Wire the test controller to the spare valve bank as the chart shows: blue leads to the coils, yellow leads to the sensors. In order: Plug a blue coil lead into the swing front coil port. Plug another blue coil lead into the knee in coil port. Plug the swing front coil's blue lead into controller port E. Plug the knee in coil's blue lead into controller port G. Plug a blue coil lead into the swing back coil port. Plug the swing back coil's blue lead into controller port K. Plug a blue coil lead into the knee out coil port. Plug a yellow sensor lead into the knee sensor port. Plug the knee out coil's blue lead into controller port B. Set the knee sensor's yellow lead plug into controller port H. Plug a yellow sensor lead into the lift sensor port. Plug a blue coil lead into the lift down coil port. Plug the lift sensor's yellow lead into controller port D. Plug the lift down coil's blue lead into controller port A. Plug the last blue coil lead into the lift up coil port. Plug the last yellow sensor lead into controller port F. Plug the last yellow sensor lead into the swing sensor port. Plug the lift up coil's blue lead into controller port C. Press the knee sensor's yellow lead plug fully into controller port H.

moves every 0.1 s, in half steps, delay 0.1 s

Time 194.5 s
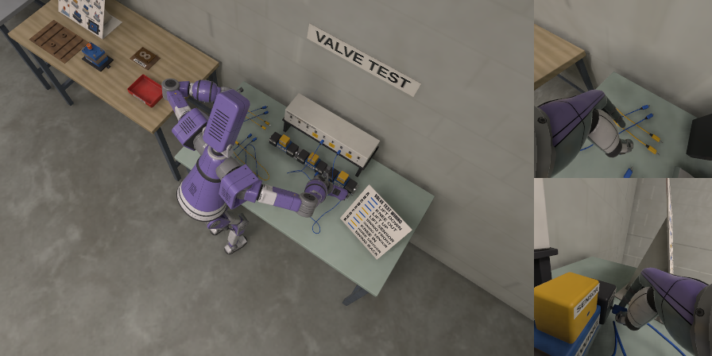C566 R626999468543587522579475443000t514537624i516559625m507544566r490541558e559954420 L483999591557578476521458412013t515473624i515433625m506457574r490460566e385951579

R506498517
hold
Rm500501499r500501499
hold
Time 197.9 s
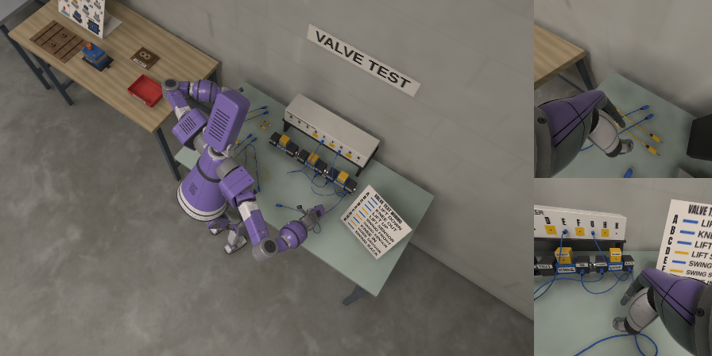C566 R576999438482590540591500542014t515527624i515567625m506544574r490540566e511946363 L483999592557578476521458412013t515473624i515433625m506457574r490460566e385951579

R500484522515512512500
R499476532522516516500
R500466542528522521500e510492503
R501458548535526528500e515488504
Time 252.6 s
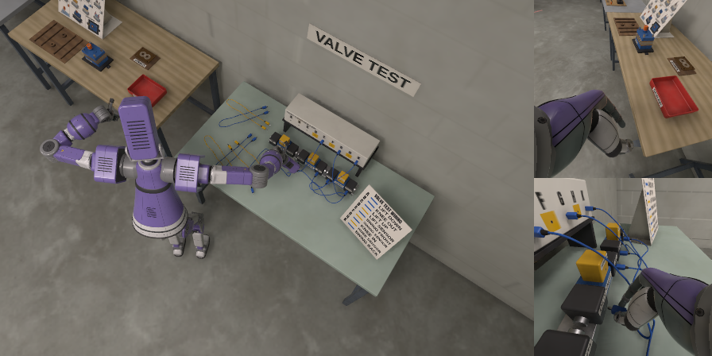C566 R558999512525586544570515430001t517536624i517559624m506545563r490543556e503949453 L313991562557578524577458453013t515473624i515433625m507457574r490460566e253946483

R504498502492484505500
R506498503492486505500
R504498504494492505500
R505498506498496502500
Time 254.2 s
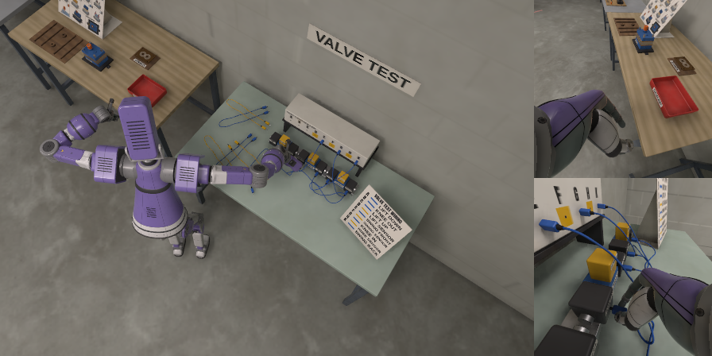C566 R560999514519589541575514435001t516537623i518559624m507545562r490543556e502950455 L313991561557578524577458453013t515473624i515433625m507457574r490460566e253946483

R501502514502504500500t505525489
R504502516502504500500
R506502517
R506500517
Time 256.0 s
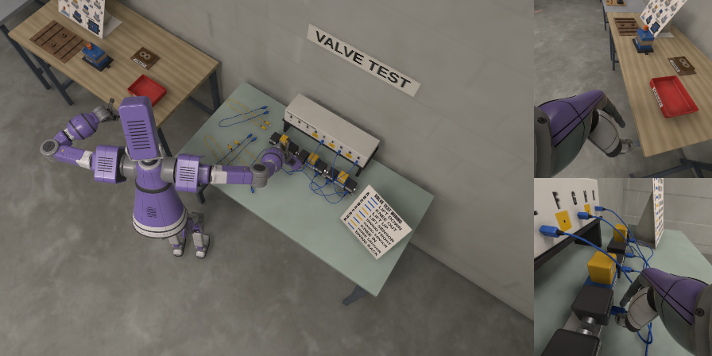C566 R559999514520589541573514434005t514534623i516564625m507545562r490543556e503950455 L313991562557578524577458453013t515473624i515433625m507457574r490460566e253946483

R426440506498468498500t501494501i500503500m500499504r500497507
R409442518498458498500t501496501m500499507r500498507
R408450528498454496500m500500506r500499505e494450466
R407460536498450496500m500500505r500500503e495470472
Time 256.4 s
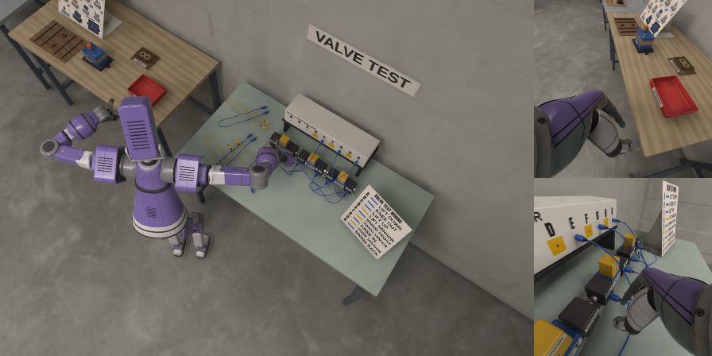C566 R543999516512589543588511453013t515527624i516568625m507543569r490540563e503937447 L313991562557578524577458453013t515473624i515433625m507457574r490460566e253946483

R410470540498450498500m500500503e496478480
R412478539500448498500
R411492536500448496500m500500502
R409498538502448496500
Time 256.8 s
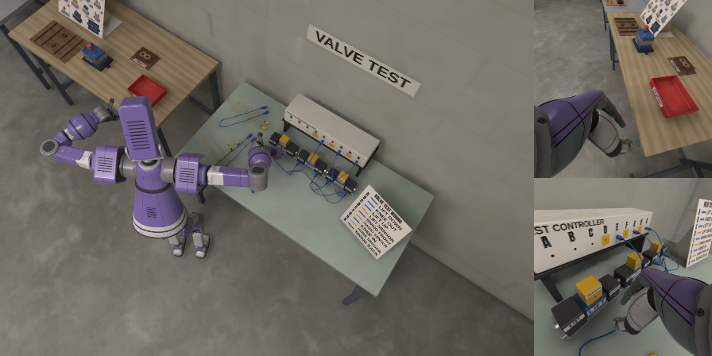C566 R524999524498590544599508487014t515527625i516568625m507543573r490540566e502931443 L313991562557578524577457453013t515473624i515433625m507457574r490460566e253946483

R408508542500450496500
R405518548500448496500
R405522550502450496500
R407528550502450498500
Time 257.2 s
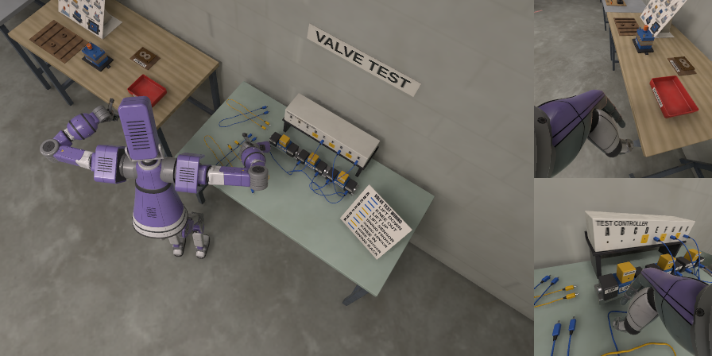C566 R504999533486590541597504524014t515527625i516568625m507543574r490540566e502933444 L313991562557578524577458453013t515473624i515433625m507457574r490460566e253946483

R409536548502450498500
R418548545504454498500
R430554542504458498500
R445554534502466498500
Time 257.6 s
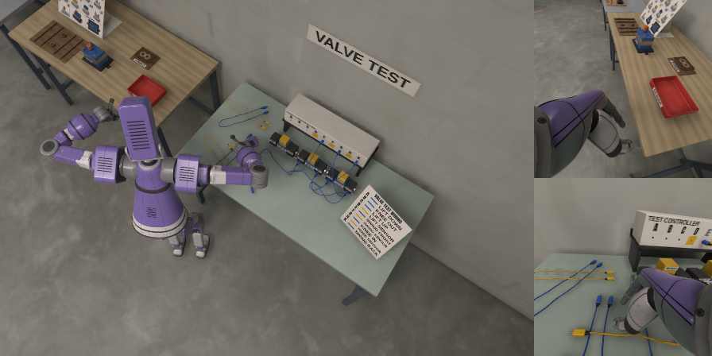C566 R485999542475590535583502556014t515527625i516568625m507543574r490540566e503944451 L313991562557578524577458453013t515473624i515433625m507457574r490460566e253946483

R455552529502474498500
R472538519502486500500
R485526510500494500500
R494512503500498500500
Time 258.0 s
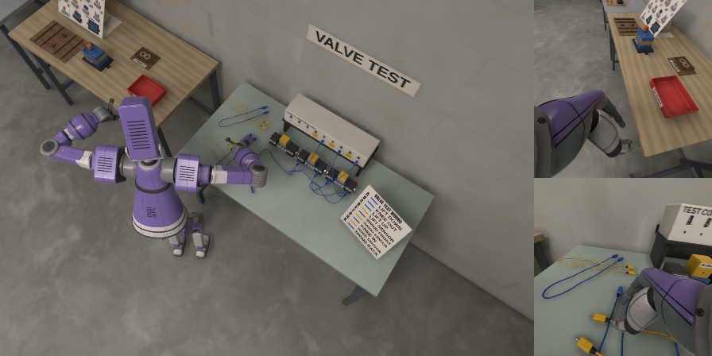C566 R477999547470590532573500569014t515527625i516568625m507543574r490540566e502954456 L313991562557578524577458453013t515473624i515433625m507457574r490460566e253946483

hold
hold
hold
R495506507500496500500
R488514515500492500500
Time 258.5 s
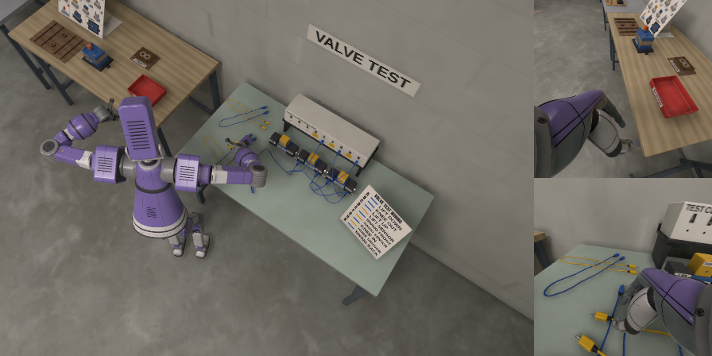C566 R476999548470590531572500569014t515527625i516568625m507543574r490540566e501956457 L313991562557578524577458453013t515473624i515433625m507457574r490460566e253946483

R479526526500490500500
R473534533500488500500
R475538529500488500500
R484536518500492500500
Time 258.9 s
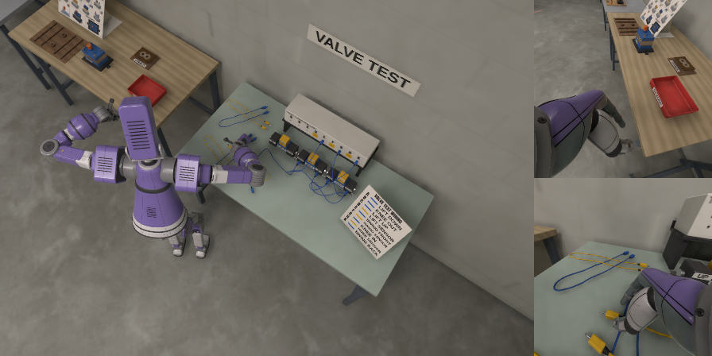C566 R471999553467590529566500575014t515527625i516568625m507543574r490540566e500962461 L313991562557578524577458453013t515473624i515433625m507457574r490460566e253946483

R493528509
R498518502
Re500500504
hold
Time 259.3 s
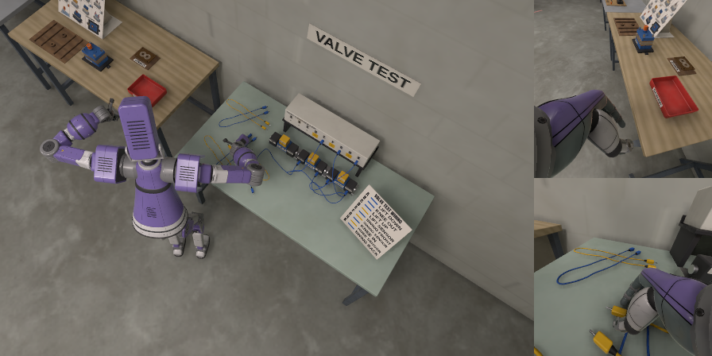C566 R470999555467590528564500576014t515527624i516568625m507543574r490540566e498967464 L313991562557578524577458453013t515473624i515433625m507457574r490460566e253946483

hold
Rt500501500i499498500
Rt500504499i500497499
Rt501512497i501490498m500500498r500500498
Rt502519494i503484495m500500497r500500497
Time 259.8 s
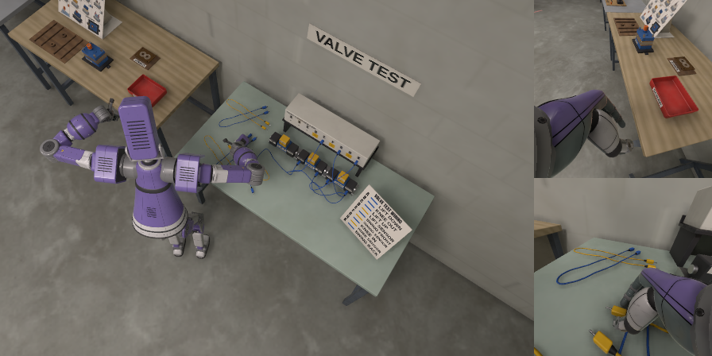C566 R470999555467590528565500576010t515529624i515565625m507543574r490540566e498966464 L313991562557578524577458453013t515473624i515433625m507457574r490460566e253946483

Rt501514496i502488496m500500497
Rt501515495i502486495m500500497r500500497
Rt501515495i502485495m500500497r500500497
R500498500t502516494i502484494m500500497
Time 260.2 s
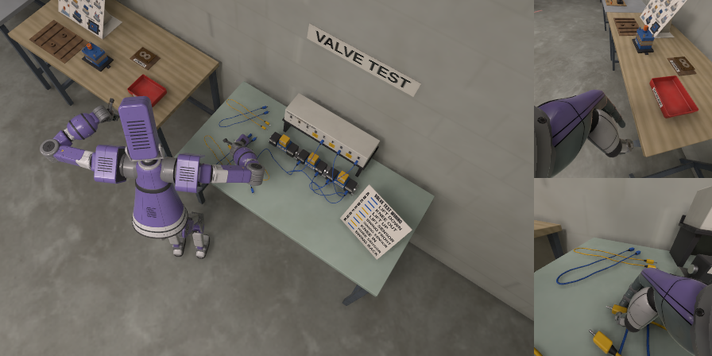C566 R470999555467590528565500576001t515536622i516560624m507543570r490540562e498966464 L313991562557578524577458453013t515473624i515433625m506457574r490460566e253946483

R500494500t502517494i502483494m500500497r500500497
R500488500m500500497
R500480498t502518494m500500497r500501497
R502468496
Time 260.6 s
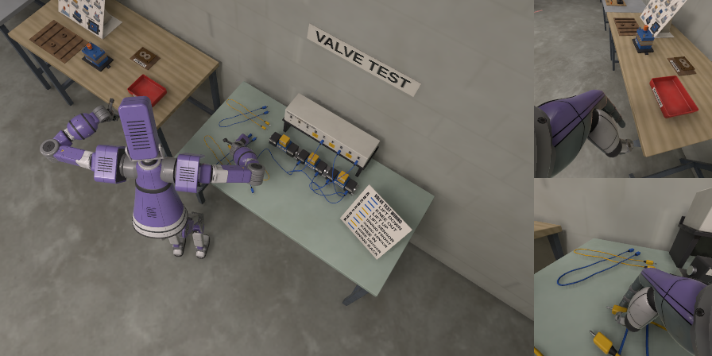C566 R470999555467590528565500576000t515536623i516560624m507544566r490541558e498965464 L313991562557578524577458453013t515473624i515433625m507457574r490460566e253946483

R504460496i503482493m500501497
R508456495r500501499
R506458495
R504464498
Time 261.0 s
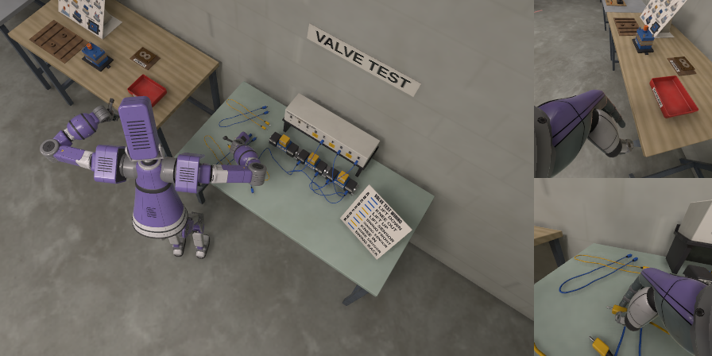C566 R471999554467590528565500576001t515536623i516560624m507545563r490542556e500960462 L313991562557578524577458453013t515473624i515433625m507457574r490460566e253946483

R502474500
R500488500
R500496500
hold
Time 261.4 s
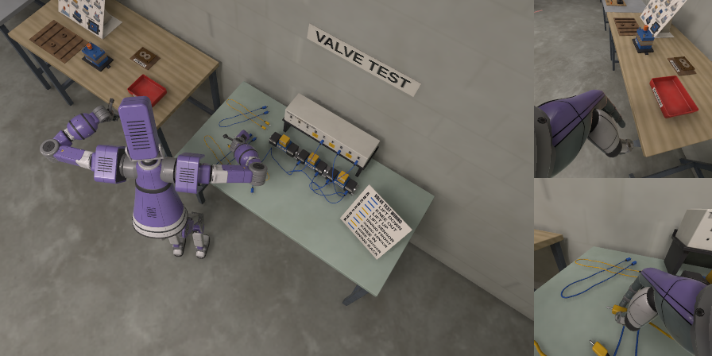C566 R471999553467590528565500576001t515536623i516560624m507545563r490542556e501957460 L313991562557578524577458453013t515473624i515433625m507457574r490460566e253946483

hold
hold
hold
R506486497
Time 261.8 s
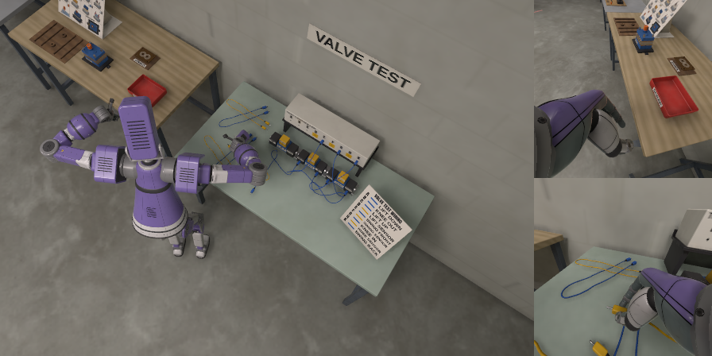C566 R471999553467590528565500576001t515536623i516560624m507545563r490542556e501957460 L313991562557578524577458453013t515473624i515433625m507457574r490460566e253946483

R515468492500504500500
R532448481500514500500
R549438467498522502500
R566434457496528502500
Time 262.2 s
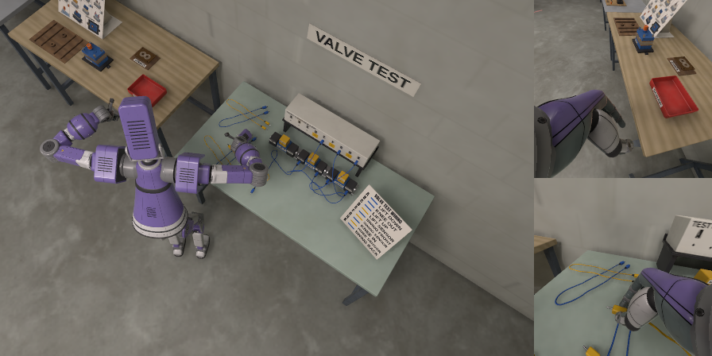C566 R476999551469590530569500572001t515536623i516560624m507545563r490542556e502952457 L313991562557578524577458453013t515473624i515433625m507457574r490460566e253946483

R580434453496534502500
R587442451496538502500
R589450452496538502500
R591454452496538502500e491450455
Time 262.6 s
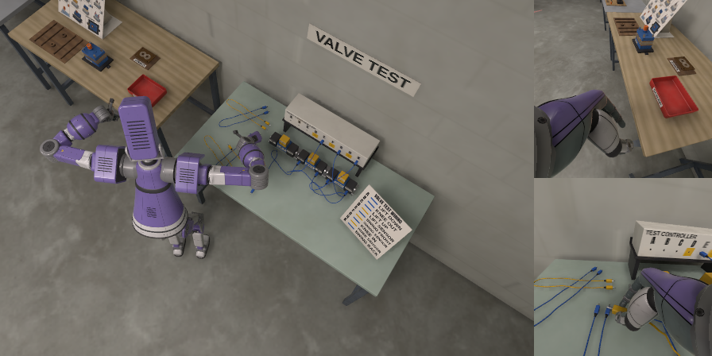C566 R493999541475590535585503552001t515536623i516560624m507545563r490542556e503937447 L313991562557578524577457453013t515473624i515433625m507457574r490460566e253946483

R591458450498540502500
R591466448498540502500
R595476444496540502500
R599478445496542502500
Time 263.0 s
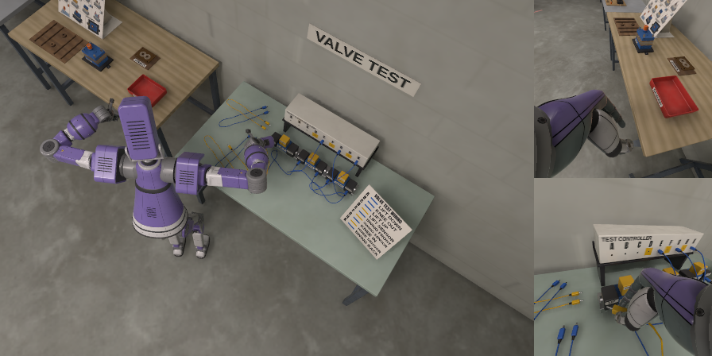C566 R513999531484590539596506526001t515536623i516560624m507545563r490542556e501927438 L313991562557578524577457453013t515473624i515433625m507457574r490460566e253946483

R599484449496542504500
R597490452498542504500
R597494450498542502500
R599502445498542502500
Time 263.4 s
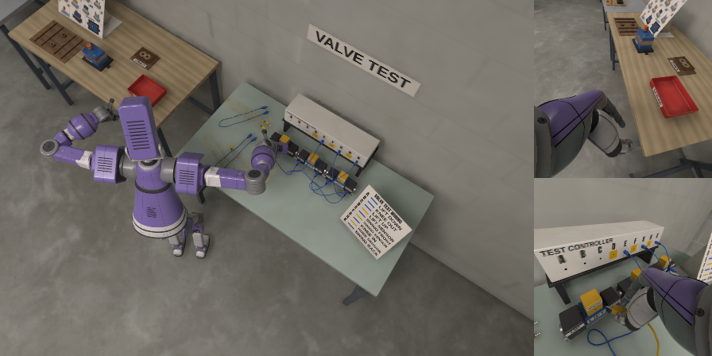C566 R534999520494591542599509495001t515536623i516560624m507545563r490542556e499923435 L313991562557578524577457453013t515473624i515433625m507457574r490460566e253946483

R595510448498542502500
R595520450498542504500
R595526452498542504500
R594538454500540502500
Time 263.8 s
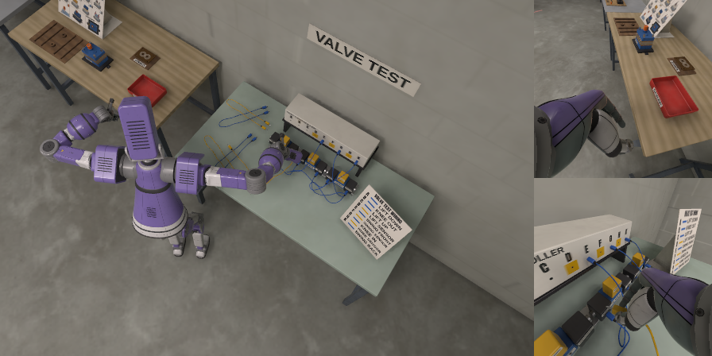C566 R555999509503591541593512466001t515536623i516560624m507545563r490542556e500924436 L313991562557578524577458453013t515473624i515433625m507457574r490460566e253946483

R590548458500540502500t503518493r500501499
R579556466500536502500
R564560475500528502500
R541552486500518500500
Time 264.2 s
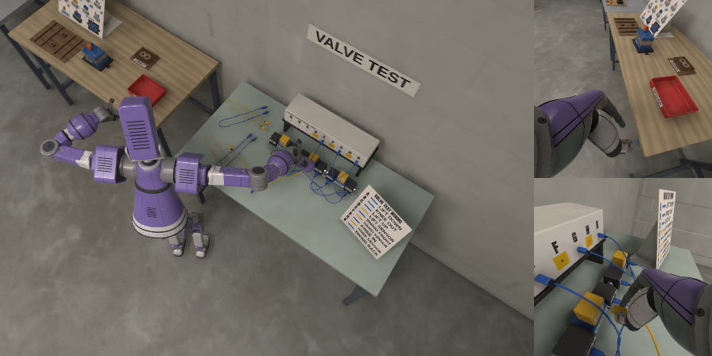C566 R573999501512591540580515442001t515536623i516560624m507545563r490543555e502934444 L313991562557578524577458453013t515473624i515433625m506457574r490460566e253946483

R520542496
R501528506498502498500
R491524513
R486516516
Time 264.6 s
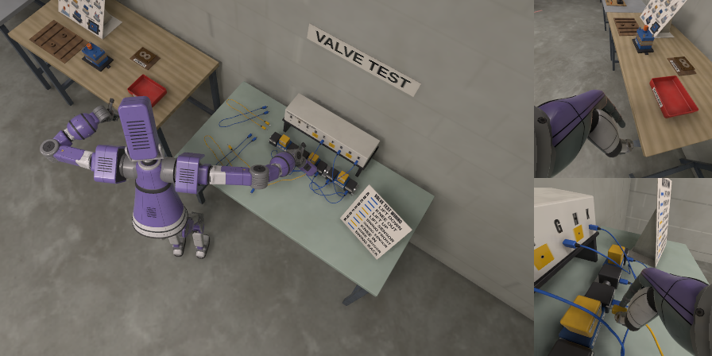C566 R577999500514591538577514437001t515536623i516560624m507545563r490543555e503941449 L313991562557578524577458453013t515473624i515433625m507457574r490460566e253946483

R480510518
R480504516
R481502514t502519493i503481493
hold
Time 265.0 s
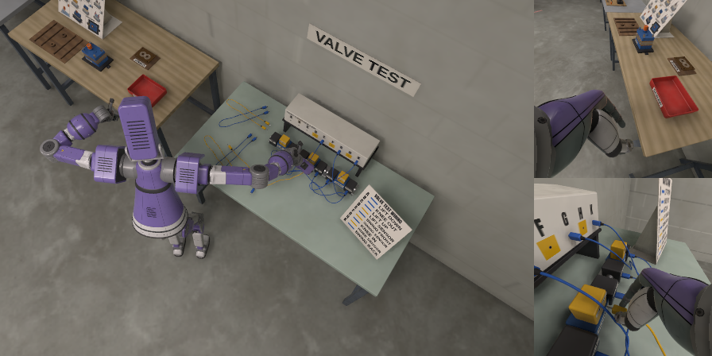C566 R573999504514591538577514437001t515536623i516560624m507545563r490543555e503943450 L313991562557578524577458453013t515473624i515433625m507457574r490460566e253946483

hold
R500500500
Rt502520492i504480492
hold
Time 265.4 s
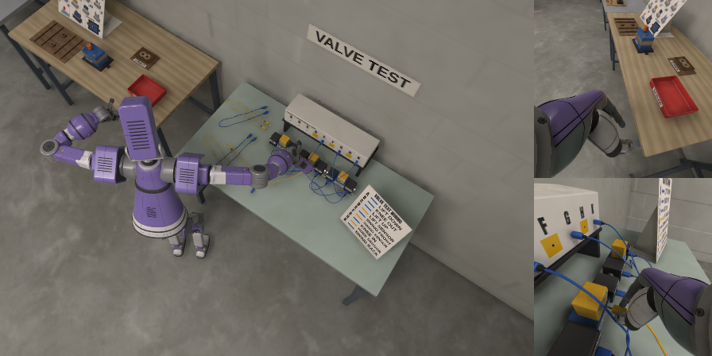C566 R572999504514591538577514437001t515537623i516560625m507545563r490543555e503943450 L313991562557578524577458453013t515473624i515433625m507457574r490460566e253946483

hold
hold
hold
hold
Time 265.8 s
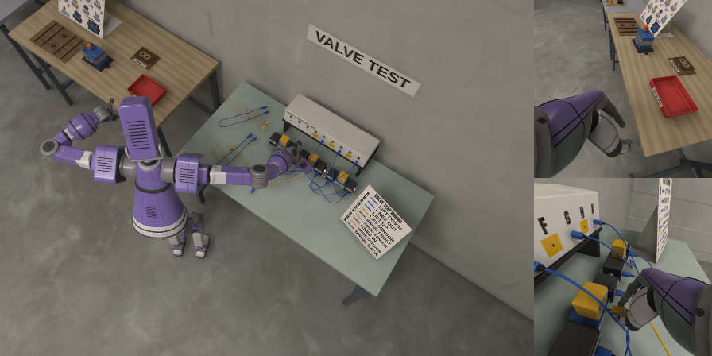C566 R572999504514591538577514437000t514537623i519559625m507545563r490543555e503943450 L313991562557578524577458453013t515473624i515433625m507457574r490460566e253946483

hold
hold
hold
R498502498509512491500
R496502496518522484500
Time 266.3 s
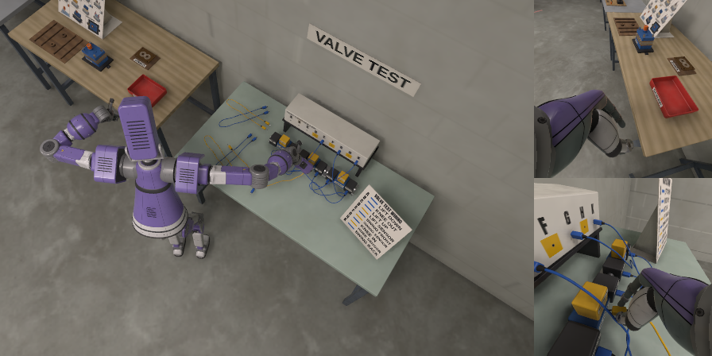C566 R572999504514591538577514437000t514537623i519559625m507545563r490543555e503943450 L313991562557578524577458453013t515473624i515433625m507457574r490460566e253946483

R496502496517518486500
R496500500509510491500
R500500504
R505500506
